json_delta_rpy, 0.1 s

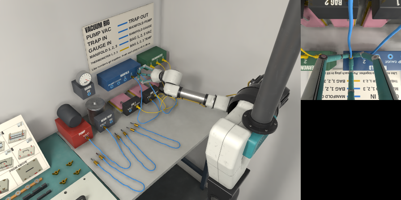R 792 -387 195, 93 -6 -37, 24 85 46, 9, tips 0 -12 197, 10 5 198, -7 5 196. Base. Camera -149 555 1101, 51 -57 -64, -74 -67 0

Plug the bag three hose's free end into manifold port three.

{"arm": {"position": {"x": -1.9, "y": 0.0, "z": 0.2}, "grip": 0.19}}
